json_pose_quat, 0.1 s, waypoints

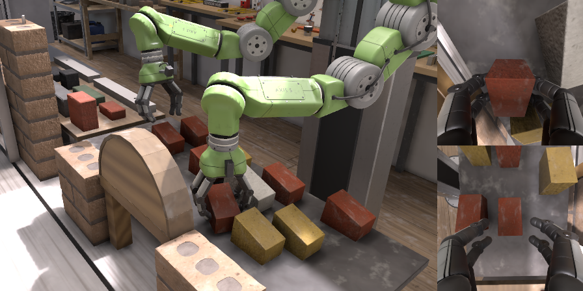R 373 -303 103, 0 26 -97, 100 0 0, 69, tips 18 -43 147, 18 42 146, -18 42 146, -18 -42 147. L 476 89 38, 0 0 -100, -92 38 0, 49, tips 18 32 146, 18 -33 146, -18 -33 146, -18 32 146. Base. Camera 958 645 550, -58 -69 -44, -77 64 3
{"right": {"position": [0.373, -0.303, 0.103], "rotation": [0.092, -0.700, -0.702, -0.092], "gripper": 0.069, "thumb": [0.018, -0.043, 0.147], "index": [0.018, 0.042, 0.146], "middle": [-0.018, 0.042, 0.146], "ring": [-0.018, -0.042, 0.147]}, "left": {"position": [0.476, 0.089, 0.038], "rotation": [0.001, 0.557, -0.831, 0.000], "gripper": 0.049, "thumb": [0.018, 0.032, 0.146], "index": [0.018, -0.033, 0.146], "middle": [-0.018, -0.033, 0.146], "ring": [-0.018, 0.032, 0.146]}, "base": [0.000, 0.000, 0.000]}

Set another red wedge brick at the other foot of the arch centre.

{"right": {"position": [0.373, -0.302, 0.103], "rotation": [0.090, -0.701, -0.701, -0.090], "thumb": [0.018, -0.042, 0.146], "ring": [-0.018, -0.042, 0.146]}, "left": {"position": [0.481, 0.092, 0.107], "rotation": [-0.005, 0.454, -0.891, -0.005], "gripper": 0.034, "thumb": [0.018, -0.001, 0.132], "index": [0.018, 0.014, 0.124], "middle": [-0.018, 0.014, 0.124], "ring": [-0.018, -0.013, 0.124]}}
